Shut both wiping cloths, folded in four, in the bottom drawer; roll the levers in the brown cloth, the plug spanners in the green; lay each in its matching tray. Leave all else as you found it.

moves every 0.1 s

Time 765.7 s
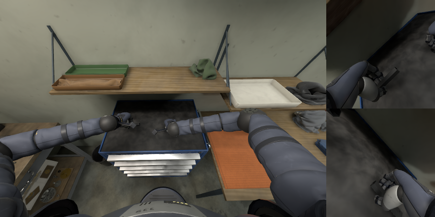C548 R503665348506600503482499598023t515529624i521568626m504565626r487564622l472565609e576580308 L441644345501600507488507401014t515469624i522440625m504440626r488443621l472443609e371577276 E500549

Rt500493500i500506500m500505500r500505500l500505500
Rt500494500i500505500m500505500r500506500l500508500
Rt500495500l500506500
Ri500500499
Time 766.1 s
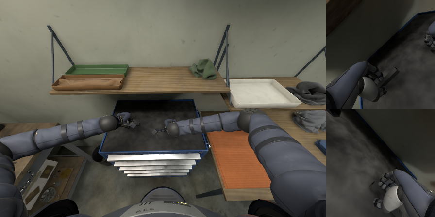C548 R503665348506600503482499598035t515522624i521574626m504571626r487571622l472574610e576580308 L441644345501600507488507401014t515469624i522440625m504440626r488443621l472443609e371577276 E500549

Rt500497500m500500499
Ri500498500l501500500
Ri500498500
Rt500499500
Ri500499500
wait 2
R501492499t500500501
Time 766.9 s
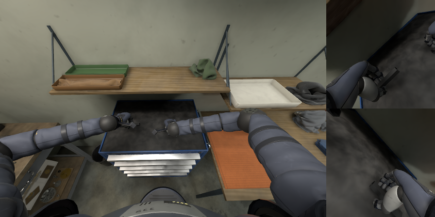C548 R503665348506600503482499598036t515521624i521572625m504571625r487572622l473574609e576580308 L441644345501600507488507401014t515469624i522440625m504440626r488443621l472443609e371577276 E500549

R501482498501500501500
R503472498502500501500t500501500e511484502
R507466497503500501500e515481501
R515462495503501502500t500501499e523479497 Lt499478493r500503499
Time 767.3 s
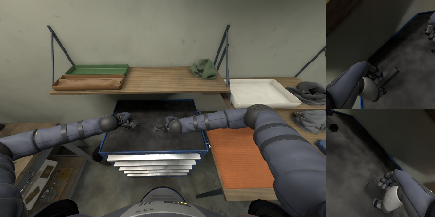C548 R505655347505600505482496598035t515521625i521572625m504571625r487572622l473574609e580575308 L441644345501600507488507401014t515469624i522440625m504440626r488443621l472443609e371577276 E500549

R522462494503501502500t500501500e530478493
R527463494503501502500e533478489
R528465493503501502500e533479486 L501499500
R527464493503501502500e532479484
